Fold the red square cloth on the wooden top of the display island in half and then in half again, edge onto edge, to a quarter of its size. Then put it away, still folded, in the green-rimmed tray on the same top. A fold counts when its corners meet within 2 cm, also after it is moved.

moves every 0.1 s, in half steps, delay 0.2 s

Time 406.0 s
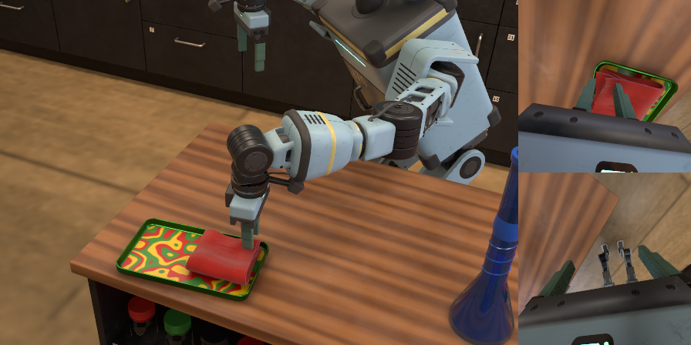C535 R498675620500600500465500594110e496638696 L499712499501600503473503404031e569666527

L488480493483500504500
hold
hold
hold
L501504498498502500487
L503510497496502501481
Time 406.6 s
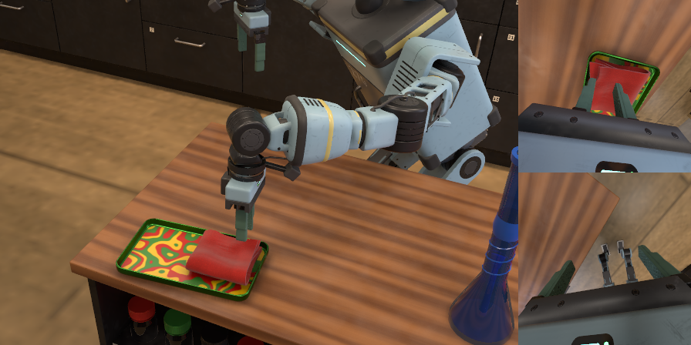C535 R498675620500600500465500594110e496638696 L496708498498599490473490404031e570663527

L505514497e508516492
L505518497e509514494
L504518499e507506496
L500514502e508506498
L501512504
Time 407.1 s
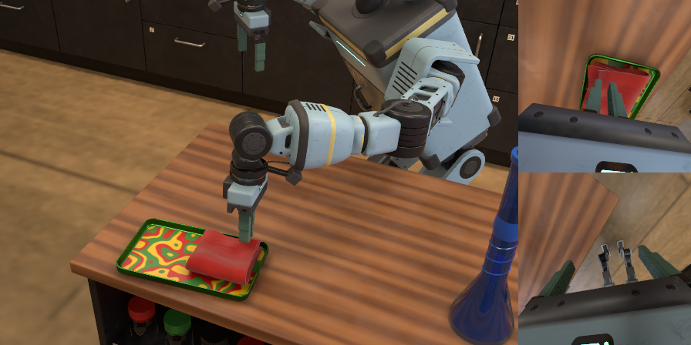C535 R498675620500600500465500594110e496638696 L497711497497599488473488405012e572665525

L503514503
L505514503
L503514503
L502510501
L502508501
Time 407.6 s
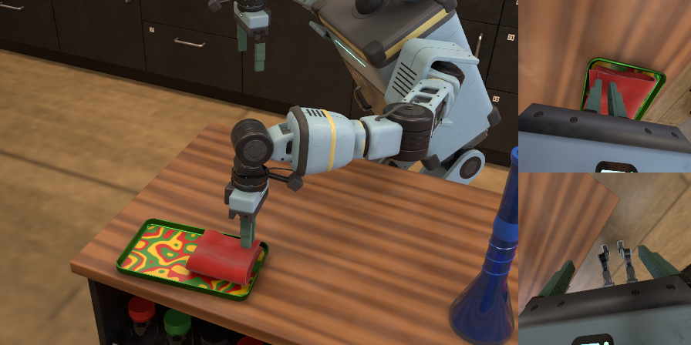C535 R498675620500600500465500594110e496638696 L498714498497599488473488405012e573667524

L500506500
L500506500
hold
hold
hold
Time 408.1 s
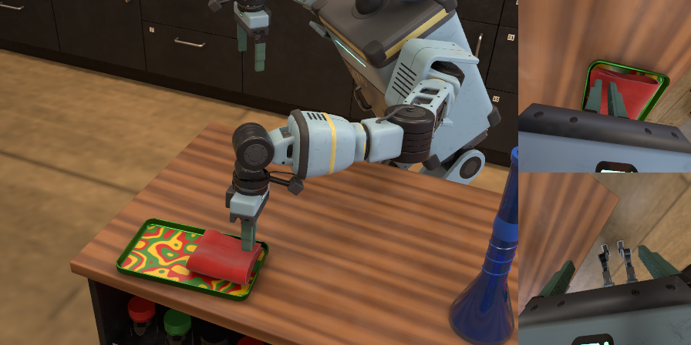C535 R498675620500600500465500594110e496638696 L498716498497599488473488405012e574667524

L500498500
hold
L500496500
L500494500
L500492500
L500492500
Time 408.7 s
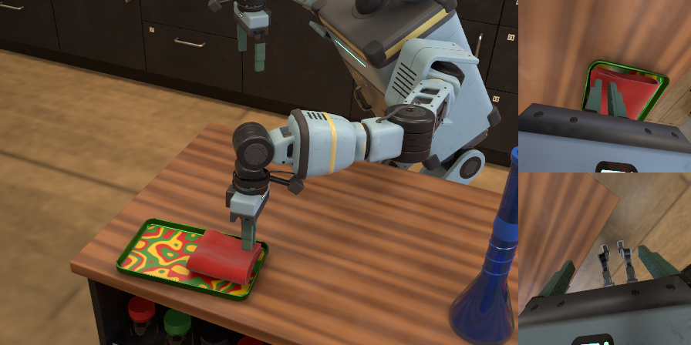C535 R498675620500600500465500594110e496638696 L498715498497599488473488405012e574667524

L500490500
L500486500
L500484500
L500482498500498502508
L496480493
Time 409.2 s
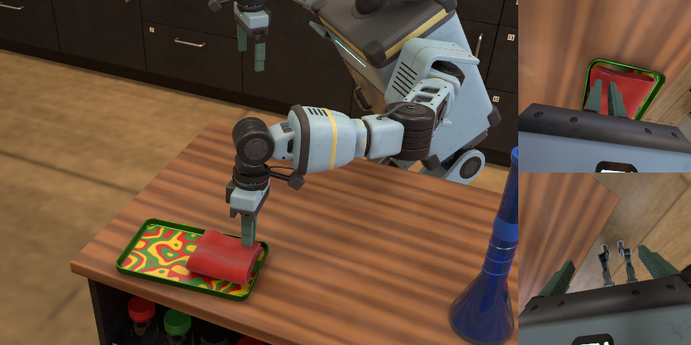C535 R498675620500600500465500594110e496638696 L498712498497599488473488405012e574665524

L491480490502500500518
L489484499
L491488506502500500500
L496494507
L499498502
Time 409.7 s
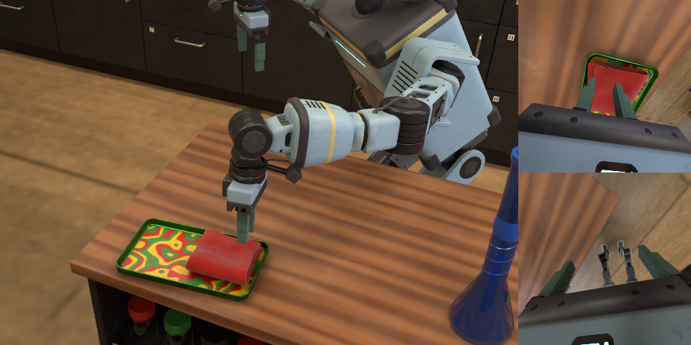C535 R498675620500600500465500594110e496638696 L496708497497599490473489404031e571664526

hold
hold
L505494513496500499507
L515488527492500500514
L523486540488500503500e543496481
L526488545488500503505e541500481
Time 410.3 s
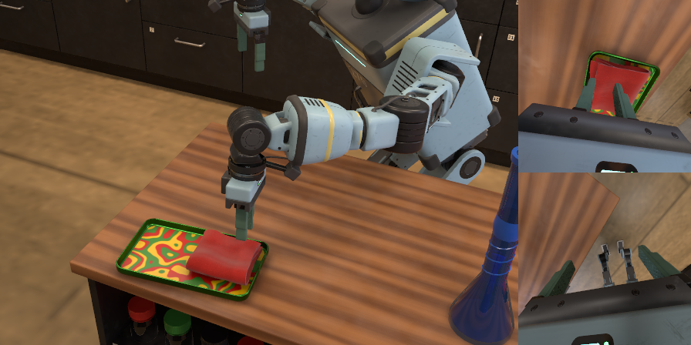C535 R498675620500600500465500594110e496638696 L497707500497599488473488404043e573662525

L524490545490500502500
L519492541490500502500
L511498526
hold
L500500500
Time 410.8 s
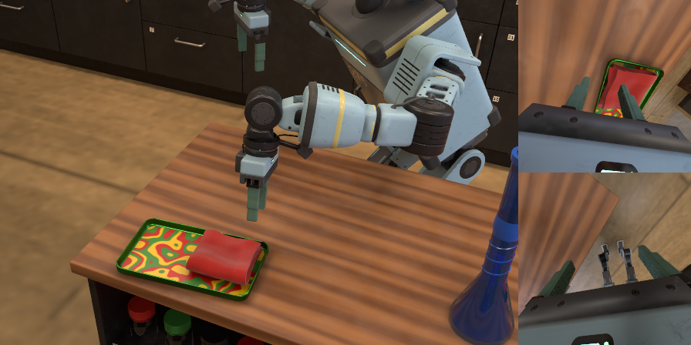C535 R498675620500600500465500594110e496638696 L503704511495597478474477406050e582662522

hold
L501500498500500502510
L505500488504502507500
L513502478507504513519
L519506468511506520500
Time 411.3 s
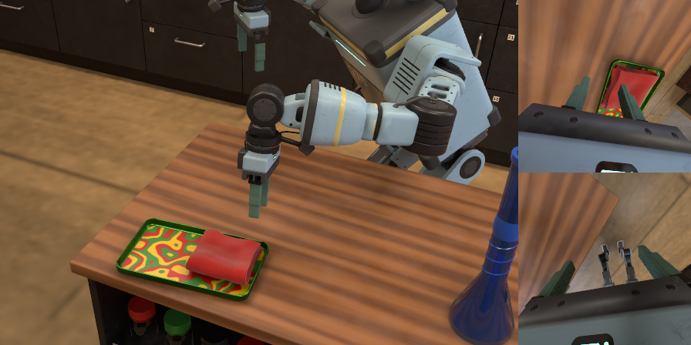C535 R498675620500600500465500594110e496638696 L503704511494597478474477406060e583662521

L521508462512506524514
L523510459513504526500
L519514460515506525512
L519518462515506525500
L517518463513504526506
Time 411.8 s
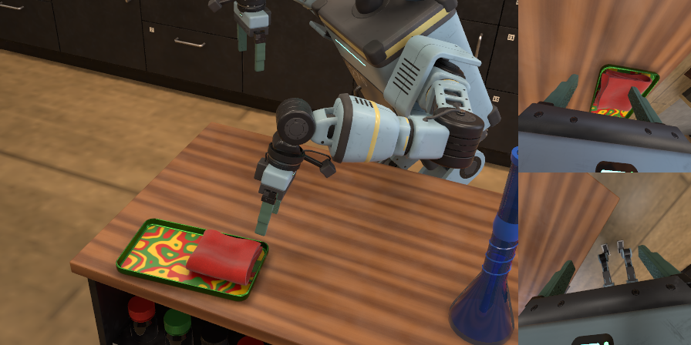C535 R498675620500600500465500594110e496638696 L507706502476596488474481405087e596666518

L515516469512502522500
L511514477508502516500
L505508486
hold
L500500500500500500500
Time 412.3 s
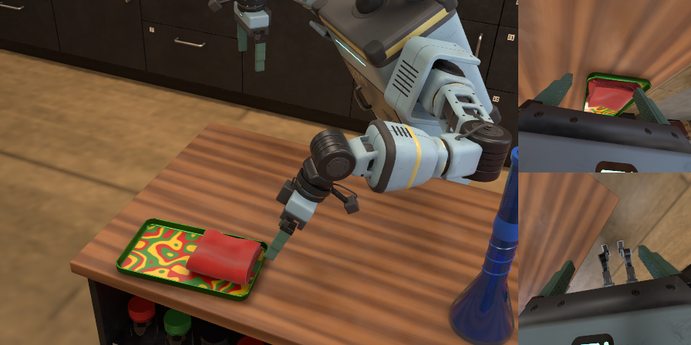C535 R498675620500600500465500594110e496638696 L512710494456590499473486405105e609672516

hold
L500500500502500500477
L490492502502498491500
L481484505499498482460e449490503
L471482507499498471461
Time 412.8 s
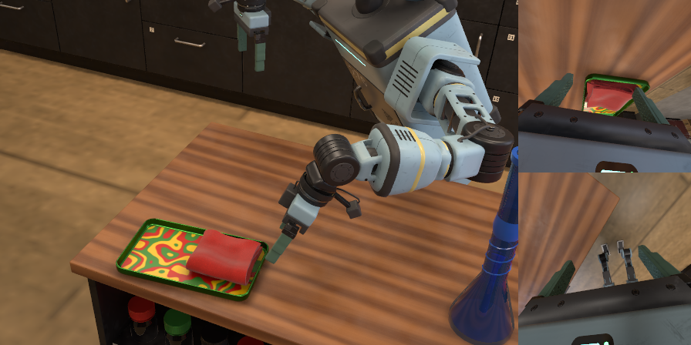C535 R498675620500600500465500594110e496638696 L512710493456590501474488404096e609672516

L465488507499496465460
L458492507499496463465
L459500508499498463468
L463506509500500469500
L469510508500500475496
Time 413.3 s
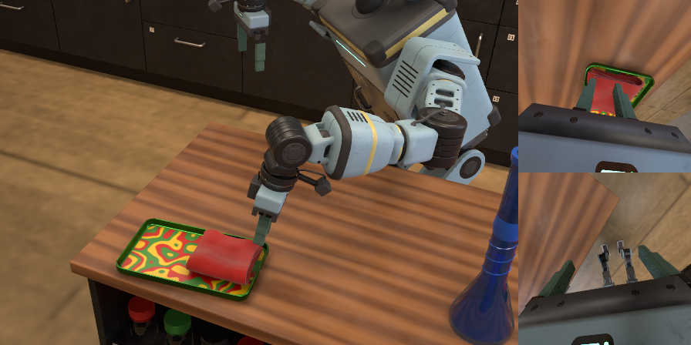C535 R498675620500600500465500594110e496638696 L503707495483599500473495404024e587666519

L478516504500498484500
L486522503500500492500
L494524501
L498522500
L500520498
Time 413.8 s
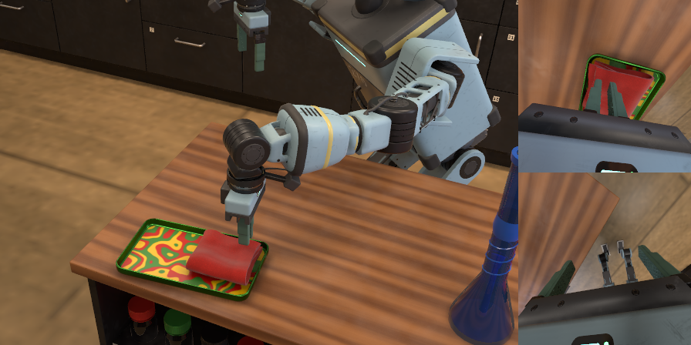C535 R498675620500600500465500594110e496638696 L496711497500600501473501404012e566665528

L500518500
L500514500
L500510500
L500508500
L500508500
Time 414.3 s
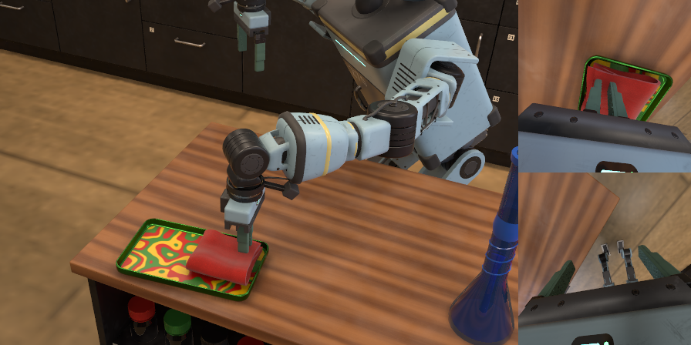C535 R498675620500600500465500594110e496638696 L496715497500600501473501404012e566667528

hold
L500504500
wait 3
L500502498500498498500
L499502496498498499500
L499502496
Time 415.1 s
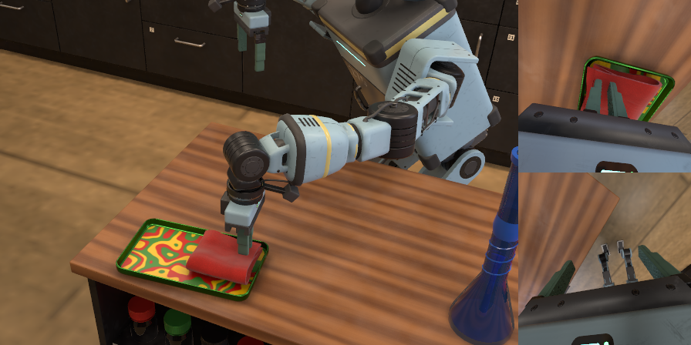C535 R498675620500600500465500594110e496638696 L496717497500600501473500404012e566667528

hold
L499502496
L499502494
hold
hold
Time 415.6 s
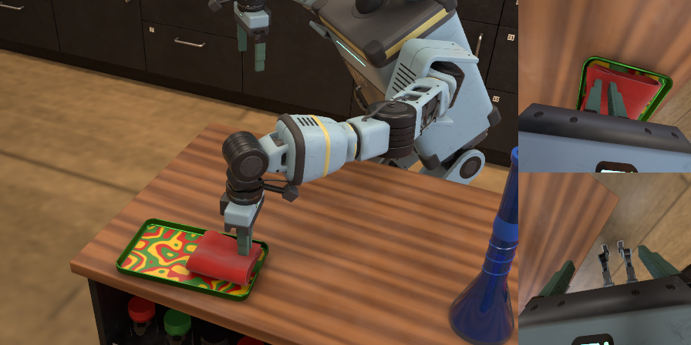C535 R498675620500600500465500594110e496638696 L496717496500600500474500404012e566667528

hold
L500502498
L497502497
L497502495502502500500
hold
L498502499500500500500
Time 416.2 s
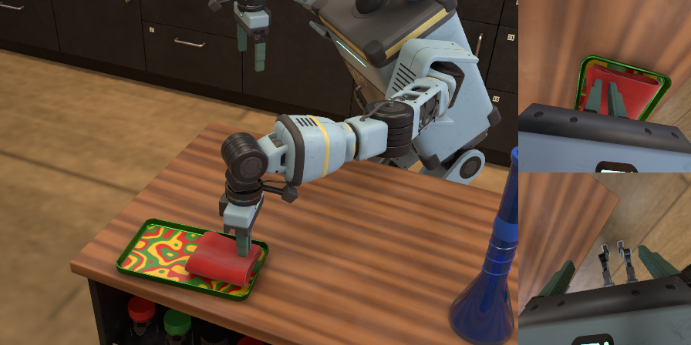C535 R498675620500600500465500594110e496638696 L496717495500600500473500404012e564667529

hold
L500500498
L500498498
L500496498
L500496500
L500494500
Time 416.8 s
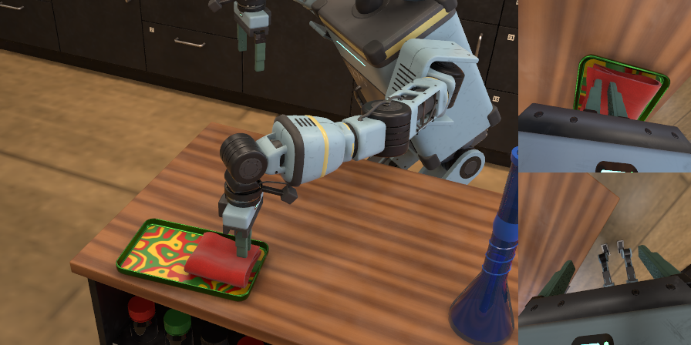C535 R498675620500600500465500594110e496638696 L496716495500600500473500404012e564667529

L500492500
L498488500
L500486500
L500482500
L500480500498500500508
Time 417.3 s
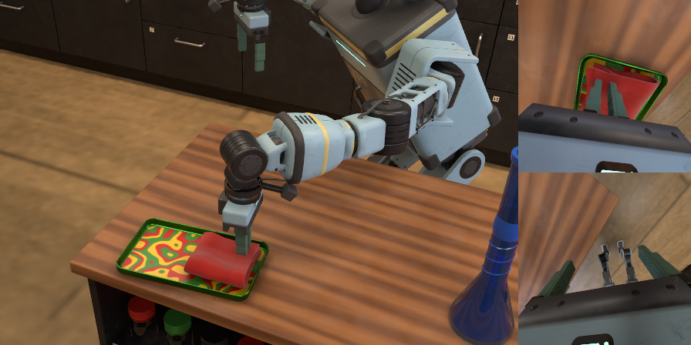C535 R498675620500600500465500594110e496638696 L495714495500600500473500404012e564666530

L499478502494500501500
L501480504490500502515e518492489
L500484508488500503500e521498486
L500488508488500503500e522496488
L499492504492500502500
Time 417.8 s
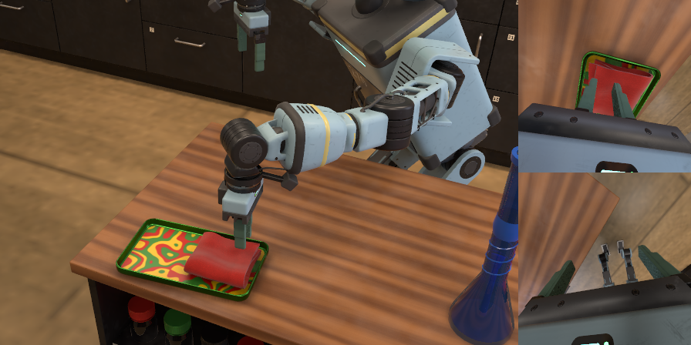C535 R498675620500600500465500594110e496638696 L496709495499600496473496404031e565664529

hold
hold
hold
L506496507502500510510
L510490514505498519527
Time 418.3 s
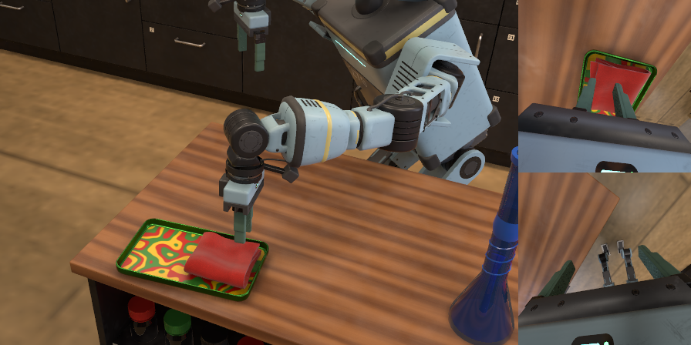C535 R498675620500600500465500594110e496638696 L495707496498600490473490404031e568663528

L518486522507498527500
L520488530508496531524
L521492534508494533500
L520494536507492529516
L515498527505494519500
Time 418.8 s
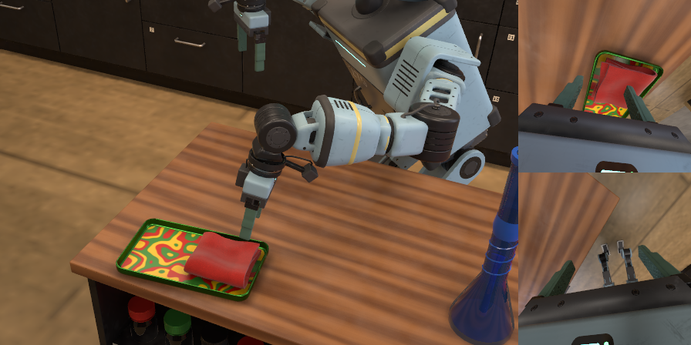C535 R498675620500600500465500594110e496638696 L499705501477597494478489403073e584664521

L509502518503496512500
L505504511502498508500
L503502512501498506500
L499500519501500504500e509480502
L497500521500502506500e514452507
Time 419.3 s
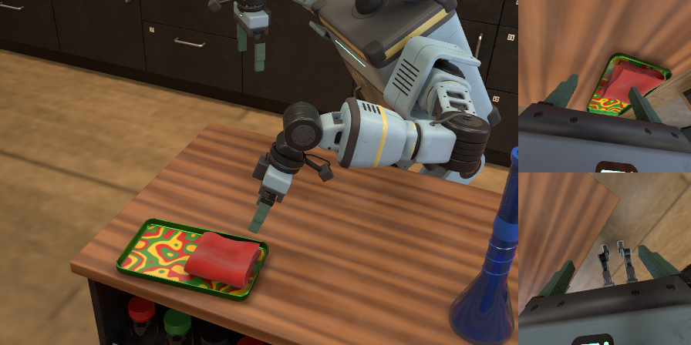C535 R498675620500600500465500594110e496638696 L502705507463593495484489402087e597667517

L503502514500498506500e523440511
L512506507501496506513e522440513
L504510517503500503500e507432521
L501512520503500503500e497418530
L511508503501494504500e499412537
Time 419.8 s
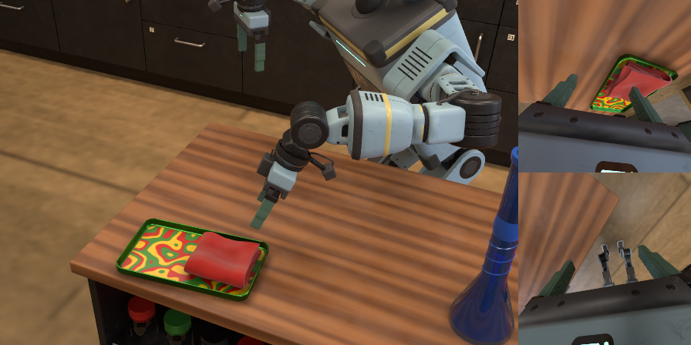C535 R498675620500600500465500594110e496638696 L503706512458591496485489402100e602652520

L518502491499492504500e505428534
L515504496499492504500e504456524
L508508506499494504500e502472516
L505510511e498474517
L505506511499498502500e495470520
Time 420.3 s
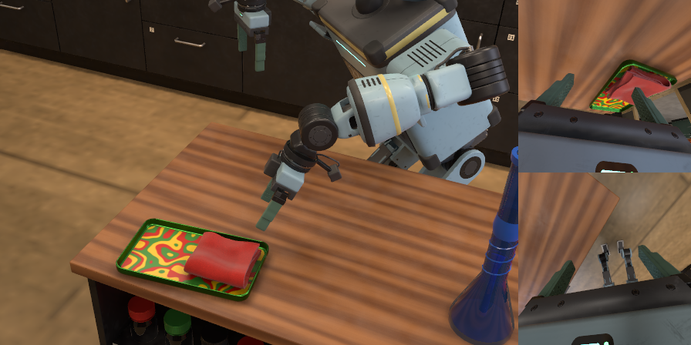C535 R498675620500600500465500594110e496638696 L505707513454589493491488401100e603638527

L505506511499498504500e493466522
L507506513500496506508e491460529
L509514520500492508500e479446547
L513520526498490509500e468438560
L510512516498494507500e474458544
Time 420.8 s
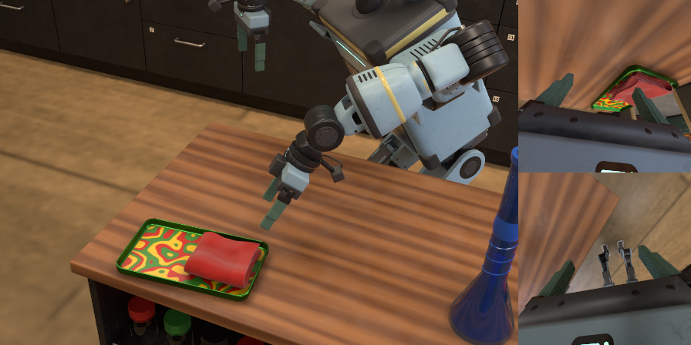C535 R498675620500600500465500594110e496638696 L506710517450586491496487401108e600626536

L503504505e491484515
hold
L500502500
hold
hold
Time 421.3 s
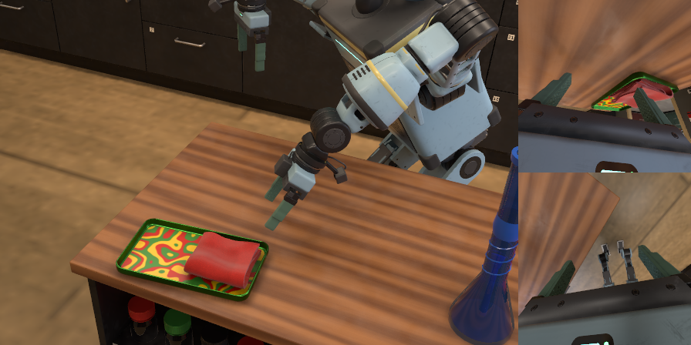C535 R498675620500600500465500594110e496638696 L508712519448584488499486401108e596620541

hold
hold
L503482503500500498500
L508460506499502496500
L513442511501504496500
L516434514500504494500
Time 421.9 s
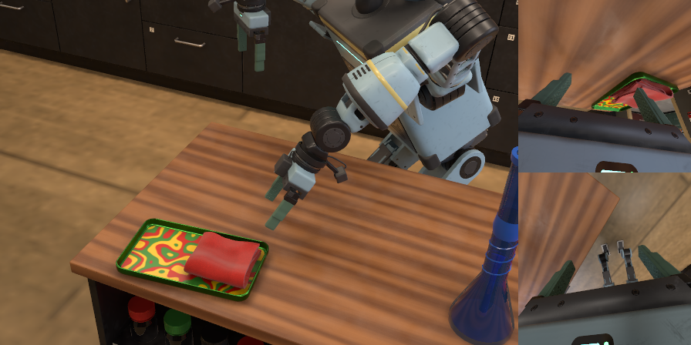C535 R498675620500600500465500594110e496638696 L508711519448585488499486401108e597620542

L516430514500506494500e545494505
L516432514502506493500
L515442511502506493500
L511454510
L504476507
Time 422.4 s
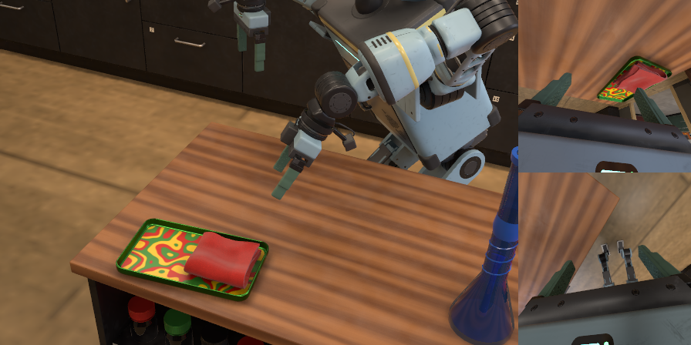C535 R498675620500600500465500594110e496638696 L512693523452587491494487401108e608617543

L500492502
hold
hold
hold
hold
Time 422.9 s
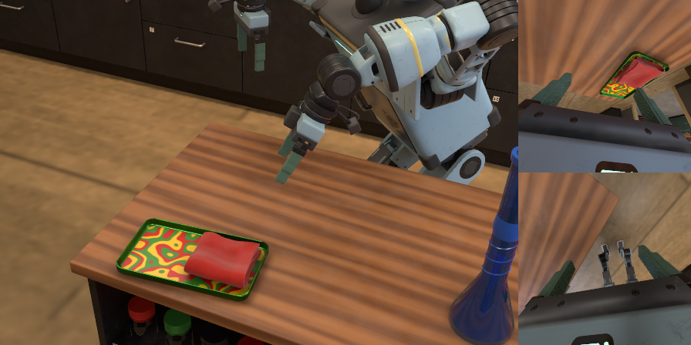C535 R498675620500600500465500594110e496638696 L514687524453588493492487401108e611616545

hold
hold
hold
hold
hold
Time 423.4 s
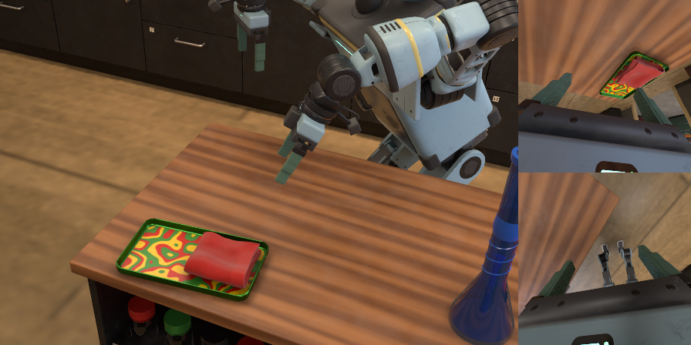C535 R498675620500600500465500594110e496638696 L514687524453588493492487401108e611616545

hold
hold
hold
hold
hold
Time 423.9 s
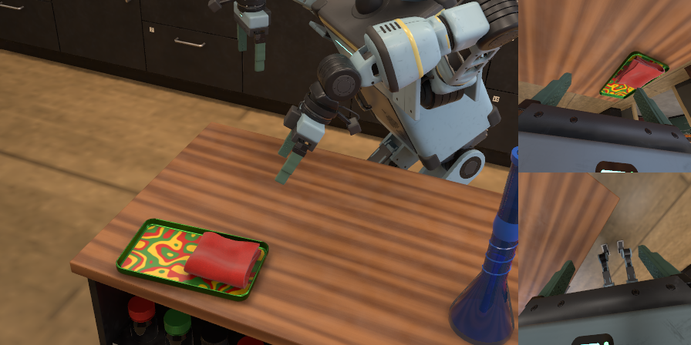C535 R498675620500600500465500594110e496638696 L514687524453588493492487401108e611616545

done
